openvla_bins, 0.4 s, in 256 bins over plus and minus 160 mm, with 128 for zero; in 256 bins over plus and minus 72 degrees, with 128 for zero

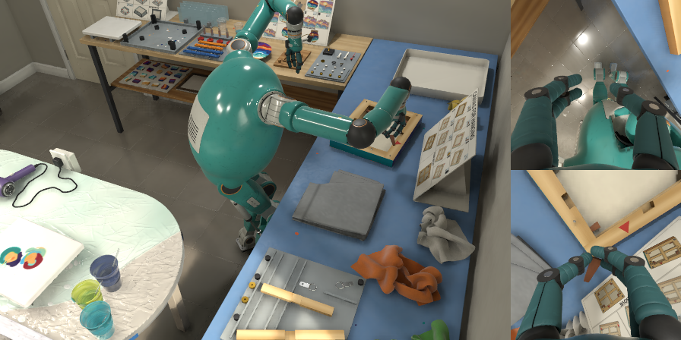R 531 -143 1728, 9 64 76, 89 -40 23, 4, tips 0 -14 145, 12 1 144, -12 14 147. L 176 -457 1949, 7 74 67, 35 61 -71, 40, tips 0 29 146, 12 -28 147, -12 -28 147. Base. Camera 2027, -7 -74 -67

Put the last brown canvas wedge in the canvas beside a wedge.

128 128 128 128 128 128 0 128 128 128 128 128 128 128 128 128 128 128 128 128 128 128 82 128 128 128 128 128 128 128 128 128 132 127 134
